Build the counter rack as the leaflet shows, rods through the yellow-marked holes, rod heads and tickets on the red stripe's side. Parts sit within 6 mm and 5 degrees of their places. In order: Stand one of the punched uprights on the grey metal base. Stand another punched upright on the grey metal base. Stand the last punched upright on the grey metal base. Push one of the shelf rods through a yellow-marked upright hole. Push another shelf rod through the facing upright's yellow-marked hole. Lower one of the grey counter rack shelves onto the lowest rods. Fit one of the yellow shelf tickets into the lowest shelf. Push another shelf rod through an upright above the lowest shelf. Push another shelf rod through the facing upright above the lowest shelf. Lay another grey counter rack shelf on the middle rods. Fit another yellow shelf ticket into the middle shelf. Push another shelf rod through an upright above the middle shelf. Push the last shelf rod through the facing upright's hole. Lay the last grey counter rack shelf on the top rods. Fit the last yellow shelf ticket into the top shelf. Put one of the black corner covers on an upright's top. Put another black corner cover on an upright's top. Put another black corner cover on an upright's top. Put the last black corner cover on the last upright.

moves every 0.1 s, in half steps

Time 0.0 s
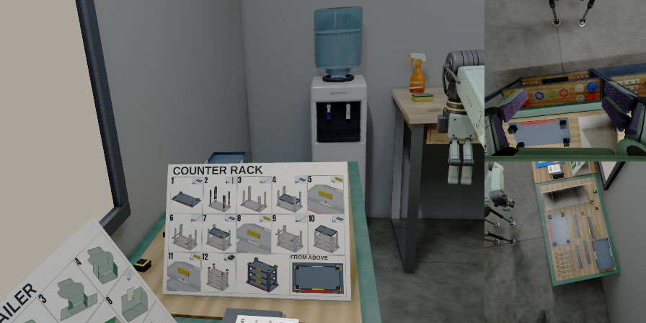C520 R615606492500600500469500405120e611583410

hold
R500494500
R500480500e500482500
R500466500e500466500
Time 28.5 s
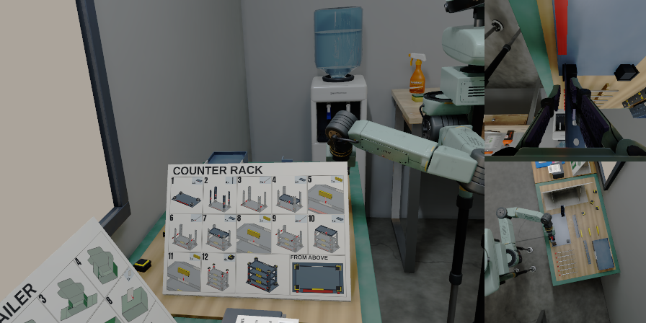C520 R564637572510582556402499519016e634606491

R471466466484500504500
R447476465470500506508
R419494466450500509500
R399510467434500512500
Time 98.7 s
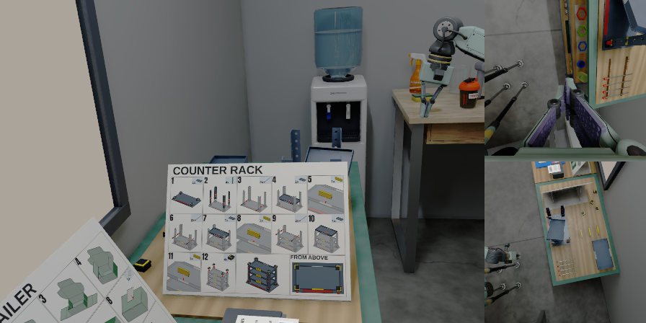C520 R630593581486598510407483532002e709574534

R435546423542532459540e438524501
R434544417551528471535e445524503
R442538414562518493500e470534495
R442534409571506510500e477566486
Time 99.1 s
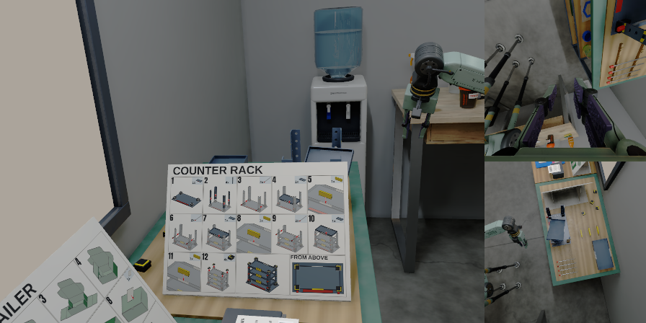C520 R616602563505586551411481542035e698580534

R443534413574496522500e480600482
R440538421571490527500
R429548436564480535500
R416558452556468544500
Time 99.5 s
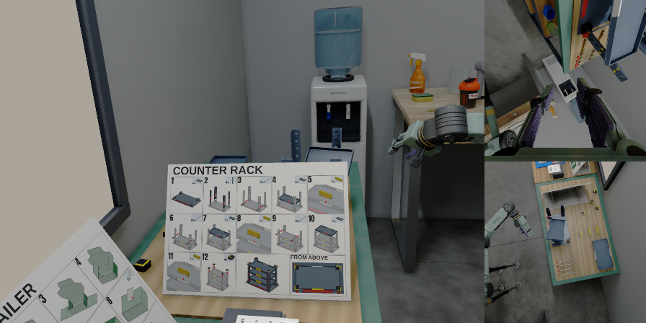C520 R604610548487553584416450519040e692602531

R411560467548460550500
R407564473542452552500
R406568475542450552500
R413566477540452551500
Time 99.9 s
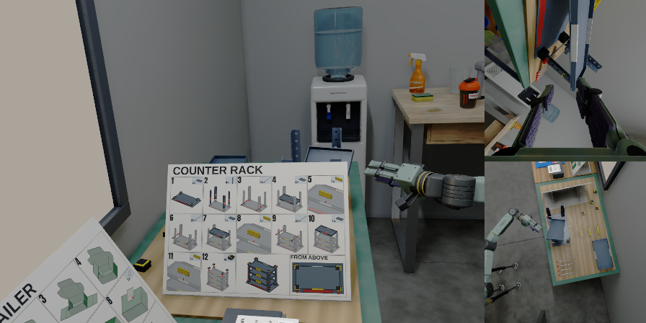C520 R582626541443506582446422469040e695631534

R425558480534458542500
R445540486525468531500
R466524490516478519500
R483512494509488512500
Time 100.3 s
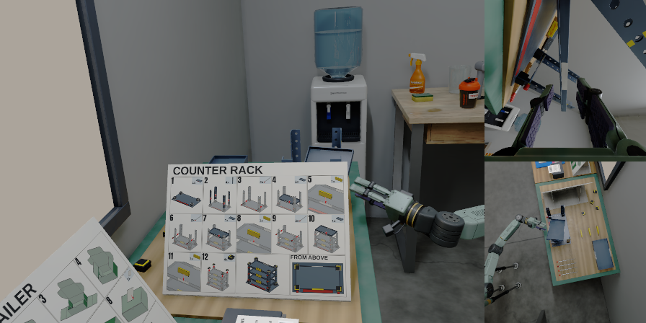C520 R572634538430482569470420448040e692650542

R494502496
hold
hold
hold
hold
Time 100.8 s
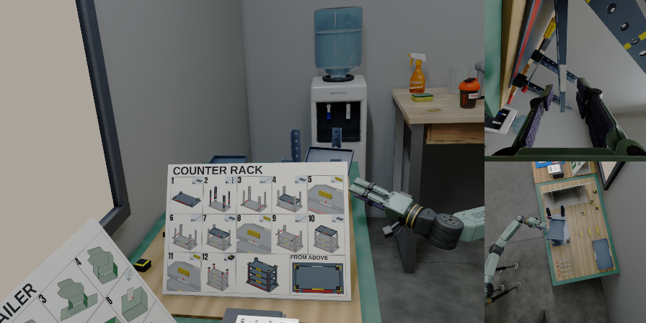C520 R571635538429479567473420447040e692651543

R488502509
R476502516
R470500521
R470498521501500502488
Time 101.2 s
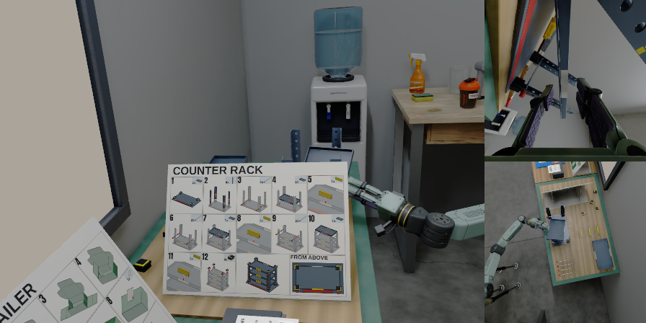C520 R566635541429479568472420447040e689651544

R473496524
R475496523
R478494520
R483496516500500500500
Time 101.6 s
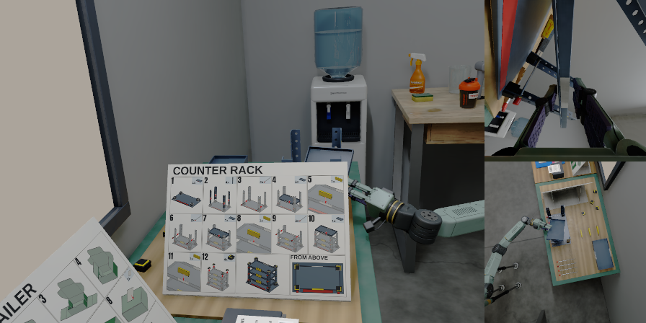C520 R561634546429478568473420446028e685650546

R487496512
R492498507
hold
hold
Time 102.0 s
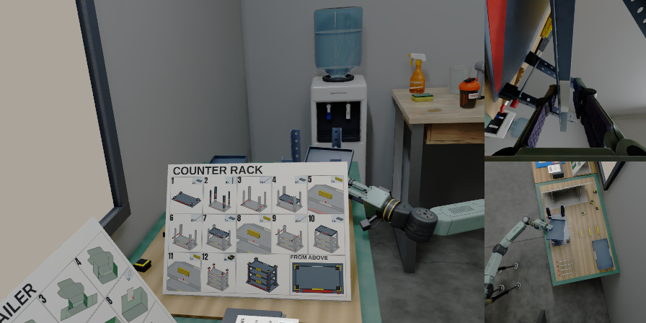C520 R560633547430478568473420446028e683650546

R500500500500500500472
hold
hold
hold
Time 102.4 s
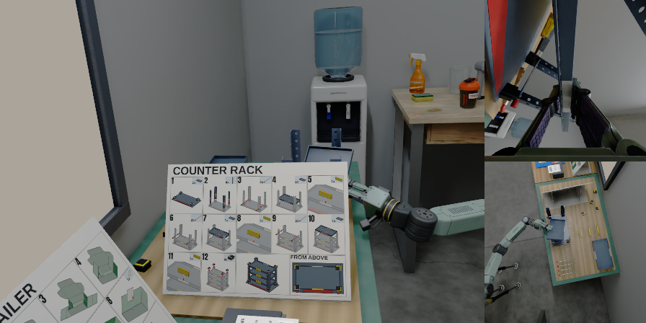C520 R560634547430479568473420446015e683650546

hold
hold
hold
hold
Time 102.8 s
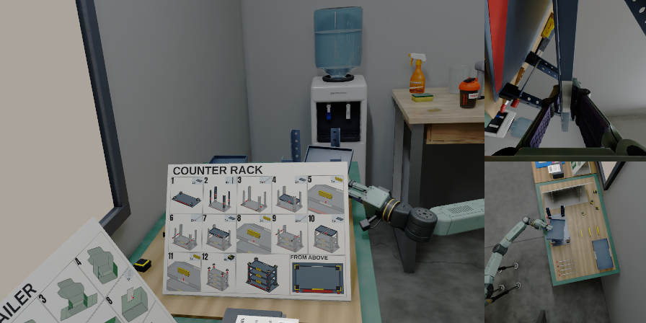C520 R560634547430479568472420446014e683650546

R500490496504498500500
R500480496508498499500
R500472496508496499500
R499466498508494499500
